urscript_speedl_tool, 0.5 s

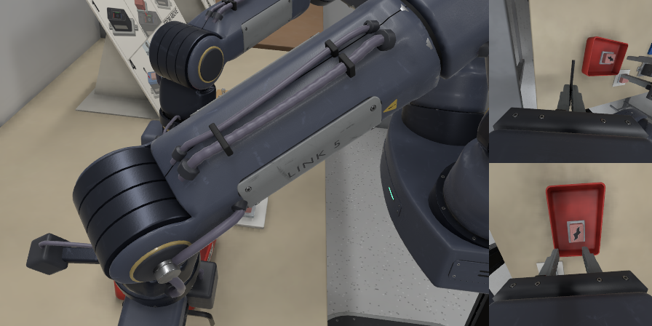R -55 441 560, 0 100 0, -99 0 12, 44. L -46 413 350, 5 91 42, 11 -42 90, 4. Base. Camera 521, 3 54 84, 100 -6 0

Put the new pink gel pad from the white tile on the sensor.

speedl(in_tool([-0.176, -0.109, 0.010, 0.00, 0.00, 0.02]), a=5) # right
rq_move(152) # right
speedl(in_tool([0.000, 0.000, 0.000, 0.00, 0.00, 0.00]), a=5) # left
rq_move(255) # left
set_base([0.000, 0.000, 0.000])
